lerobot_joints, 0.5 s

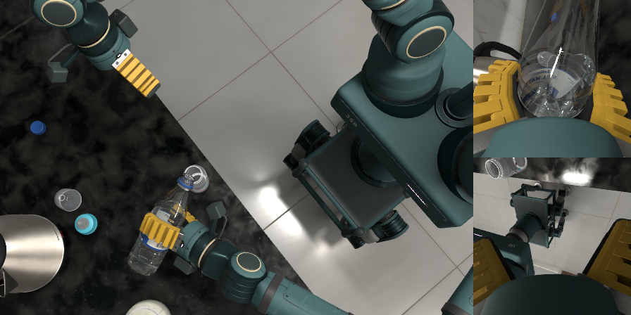R joints 22 25 -3 78 -1 83 -34, 518 -406 241, -11 35 -93, 16 -92 -36, 87. L joints 20 83 62 88 -49 8 -106, 637 -191 121, 30 -92 -27, -49 10 -87, 57. Torso joints 104. Camera 555 -55 950, -12 -17 -98, -79 62 0
{"right_j1.pos": 21.6, "right_j2.pos": 25.1, "right_j3.pos": -3.5, "right_j4.pos": 78.1, "right_j5.pos": -0.8, "right_j6.pos": 82.6, "right_j7.pos": -33.9, "right_grip.pos": 100, "left_j1.pos": 20.3, "left_j2.pos": 83.4, "left_j3.pos": 61.7, "left_j4.pos": 87.8, "left_j5.pos": -49.2, "left_j6.pos": 8.0, "left_j7.pos": -106.4, "left_grip.pos": 66, "t1.pos": 103.9}

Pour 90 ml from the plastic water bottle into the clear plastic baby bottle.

{"right_j1.pos": 21.6, "right_j2.pos": 25.1, "right_j3.pos": -3.5, "right_j4.pos": 78.1, "right_j5.pos": -0.8, "right_j6.pos": 82.6, "right_j7.pos": -33.9, "right_grip.pos": 100, "left_j1.pos": 18.9, "left_j2.pos": 83.0, "left_j3.pos": 59.8, "left_j4.pos": 87.3, "left_j5.pos": -51.4, "left_j6.pos": 5.6, "left_j7.pos": -107.9, "left_grip.pos": 46, "t1.pos": 104.0}
